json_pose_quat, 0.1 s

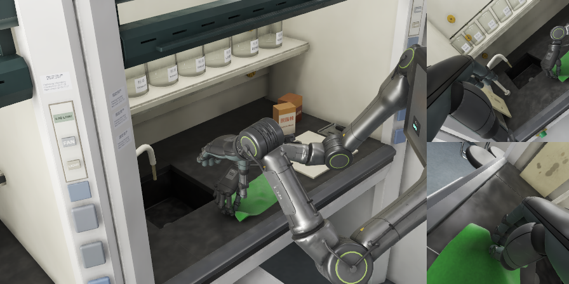R 701 -198 21, 1 1 -100, 64 77 1, 3, tips 19 48 146, 25 68 148, 5 70 149, -15 67 145, -33 69 130. L 686 204 426, 15 -20 -97, -55 80 -25, 114, tips 18 13 147, 25 -124 148, 5 -125 149, -15 -125 145, -33 -123 122. Camera 622 1296 1117, 8 -88 -47, -100 -7 -5
{"right": {"position": [0.701, -0.198, 0.021], "rotation": [0.002, 0.341, 0.940, 0.007], "gripper": 0.003, "thumb": [0.019, 0.048, 0.146], "index": [0.025, 0.068, 0.148], "middle": [0.005, 0.070, 0.149], "ring": [-0.015, 0.067, 0.145], "little": [-0.033, 0.069, 0.130]}, "left": {"position": [0.686, 0.204, 0.426], "rotation": [0.042, -0.298, 0.947, -0.117], "gripper": 0.114, "thumb": [0.018, 0.013, 0.147], "index": [0.025, -0.124, 0.148], "middle": [0.005, -0.125, 0.149], "ring": [-0.015, -0.125, 0.145], "little": [-0.033, -0.123, 0.122]}}

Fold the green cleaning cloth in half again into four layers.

{"right": {"position": [0.701, -0.199, 0.027], "gripper": 0.000, "thumb": [0.019, 0.051, 0.145], "index": [0.025, 0.065, 0.147], "middle": [0.005, 0.069, 0.148], "ring": [-0.015, 0.065, 0.145], "little": [-0.033, 0.068, 0.130]}, "left": {"position": [0.687, 0.205, 0.426], "rotation": [0.043, -0.298, 0.947, -0.116]}}
